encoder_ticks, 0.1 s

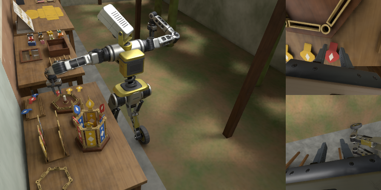R joints 58 83 -32 106 94 -116 -62, 345 -436 296, 0 0 -100, -100 9 0, 39. L joints 76 104 -109 99 93 -63 -30, 218 539 31, -8 -8 -99, 39 92 -11, 36. Torso joints 373. Base. Camera -1370 711 1233, 65 -42 -63, -50 -86 5
2712,2993,1681,3258,3119,726,1337,39,2914,3233,808,3176,3107,1335,1702,36,373,0,0,2048

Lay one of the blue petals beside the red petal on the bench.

2712,2993,1681,3258,3119,726,1337,39,2924,3262,866,3183,3115,1265,1684,36,373,0,0,2048
